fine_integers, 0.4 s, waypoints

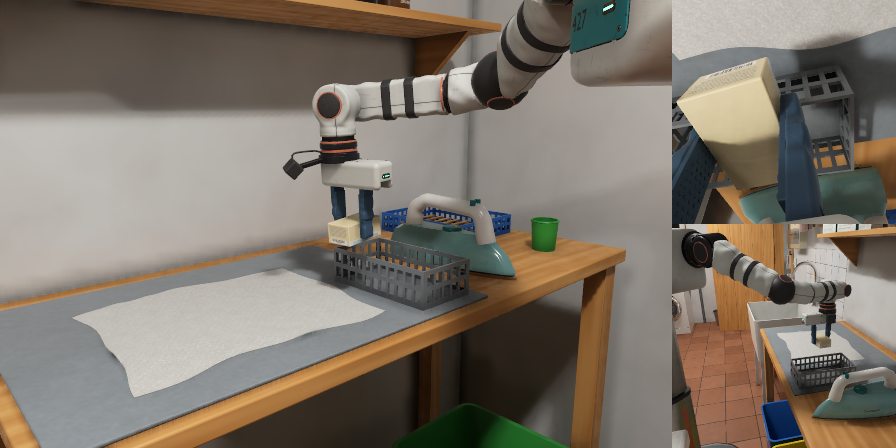R 357 -464 119, -4 -3 -100, 76 -65 -1, 50. Camera 293 469 317, 8 -98 -20, -100 -8 -1
35674,-46402,11887,28451,13132,-724,4951

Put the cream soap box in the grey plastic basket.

31435,-53750,10144,28446,13055,-837,4300
